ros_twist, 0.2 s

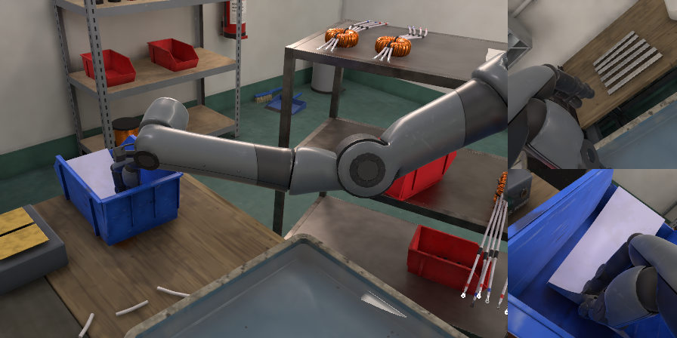R 498 -749 36, 13 10 -99, 2 -99 -10, 0, tips 16 40 124, 24 51 125, 6 49 125, -13 48 121. L 606 -34 248, 0 0 -100, -100 0 0, 96, tips 17 13 122, 29 -106 123, 6 -107 125, -18 -107 121. Camera 847 -33 571, -60 -62 -50, -73 68 3

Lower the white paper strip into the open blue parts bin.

right_twist: {linear: {x: -0.002, y: -0.003, z: 0.001}, angular: {x: 0.00, y: 0.00, z: 0.00}}
right_gripper: {position: 0.012}
right_thumb: {thumb_x: -0.005, thumb_y: -0.099, thumb_z: 0.015}
right_index: {index_x: 0.010, index_y: 0.104, index_z: 0.013}
right_middle: {middle_x: 0.000, middle_y: 0.090, middle_z: 0.009}
right_ring: {ring_x: -0.007, ring_y: 0.067, ring_z: 0.000}
left_twist: {linear: {x: 0.000, y: 0.000, z: 0.000}, angular: {x: 0.00, y: 0.00, z: 0.00}}
left_gripper: {position: 0.096}
left_thumb: {thumb_x: 0.000, thumb_y: 0.000, thumb_z: 0.000}
left_index: {index_x: 0.000, index_y: 0.000, index_z: 0.000}
left_middle: {middle_x: 0.000, middle_y: 0.000, middle_z: 0.000}
left_ring: {ring_x: 0.000, ring_y: 0.000, ring_z: 0.000}
